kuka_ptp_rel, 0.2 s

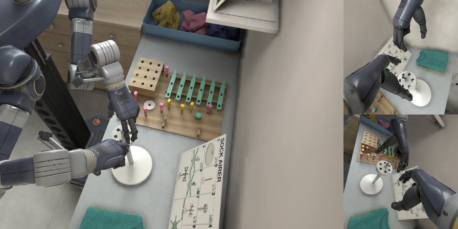R joints 80 83 -55 91 111 -100 -42, 403 -354 1169, 1 -1 -100, 50 87 0, 70, tips 15 4 125, 24 89 126, 6 89 125, -10 40 66, -21 39 60. L joints -72 63 28 88 -24 -102 2, 384 -226 1144, -10 -20 -97, -81 59 -4, 96, tips 15 12 123, 24 -105 125, 6 -106 125, -10 -40 66, -22 -39 59. Torso joints 627. Base. Camera 623 -575 1893, -10 50 -86, 97 25 3

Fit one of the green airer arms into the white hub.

R: GRIP(70.7)
L: PTP_REL {A1 1.14, A2 0.44, A3 -0.29, A4 2.50, A5 0.02, A6 -3.01, A7 -1.88}
L: GRIP(80.4)
L: SET_thumb({thumb_x 0.0, thumb_y -9.5, thumb_z 0.7})
L: SET_index({index_x -0.1, index_y 11.2, index_z 0.1})
L: SET_middle({middle_x 0.0, middle_y 10.0, middle_z 0.0})
